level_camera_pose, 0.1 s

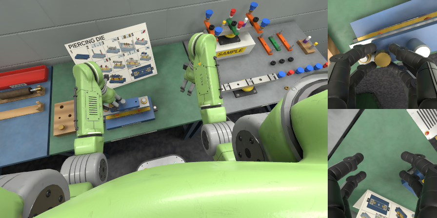R 130 649 398, 0 100 1, -51 1 -86, 60, tips 18 -38 146, 18 38 147, -18 38 147, -18 -38 147. L -254 684 308, 0 100 0, 100 0 -10, 19, tips 18 17 147, 18 -18 147, -18 -17 147, -18 17 147. Base. Head -13 67. Camera 838, 0 92 39, 100 0 0
R533662349500600501449501414060t500500500i500500500m500500500r500500500 L436671327500600500600500490019t500500500i500500500m500500500r500500500 B500500500 E500500

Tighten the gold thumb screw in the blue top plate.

R533662349500600501449501414061r500499500 L436671327500600500593500538018t501500500
